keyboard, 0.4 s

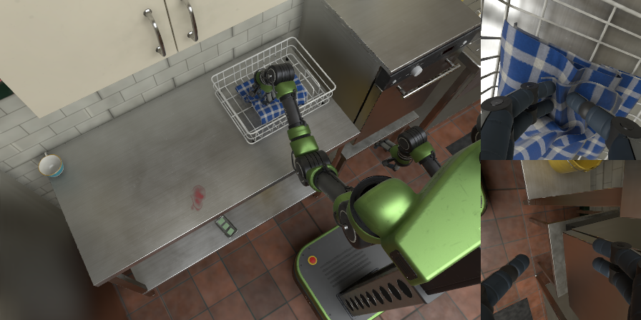R 551 1481 677, -26 87 43, -44 -50 74, 70, tips 0 -44 145, 12 43 147, -12 43 147. L 59 1341 871, 0 100 0, -71 -1 70, 12, tips 0 15 146, 12 -14 147, -12 -15 147. Camera 2360, -2 91 41, 100 3 0

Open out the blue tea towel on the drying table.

L> x12 thumb 0 -6 0 index 0 5 0 middle 0 6 0
